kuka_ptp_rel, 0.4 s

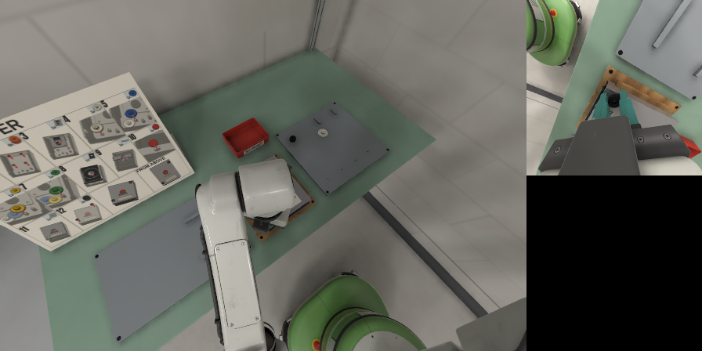R joints -103 43 99 132 -47 -115 -152, 580 94 54, 0 0 -100, 77 64 0, 21. Torso joints 509. Base. Head -34 64. Camera 493 160 541, 36 -25 -90, -57 -82 0

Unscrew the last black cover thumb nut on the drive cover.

PTP_REL {A1 -0.48, A2 -0.49, A3 0.34, A4 -0.15, A5 0.62, A6 -0.02, A7 0.57}
GRIP(34.2)
